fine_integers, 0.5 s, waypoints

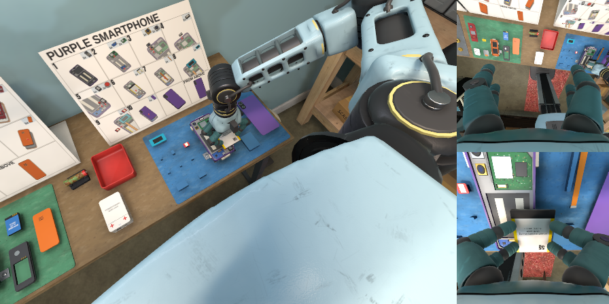R 365 -259 876, -1 -1 -100, -14 -99 1, 44, tips 19 -30 115, 19 30 115, -19 30 115, -19 -30 115. L 509 172 1317, 0 0 -100, 0 -100 0, 112, tips 19 66 131, 19 -66 131, -19 -66 131, -19 66 131. Base. Head -40 64. Camera 102 -44 1459, 33 -28 -90, -65 -76 0
36541,-25861,87630,31263,-2129,-103,4370,1857,-2986,11501,1857,3004,11479,-1857,3004,11474,-1857,-2987,11471,50872,17239,131678,-31396,5,22,11170,1857,6611,13104,1857,-6610,13103,-1857,-6610,13103,-1857,6615,13101,0,0,0,-7055,11158

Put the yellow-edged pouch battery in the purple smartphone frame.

38800,-22764,86361,31298,-2142,-65,2885,1857,-2699,11429,1857,2529,11332,-1857,2495,11318,-1857,-2488,11329,50829,17227,131686,-31402,4,53,11170,1857,6611,13104,1857,-6610,13103,-1857,-6610,13103,-1857,6615,13101,2,14,3,-7042,11148
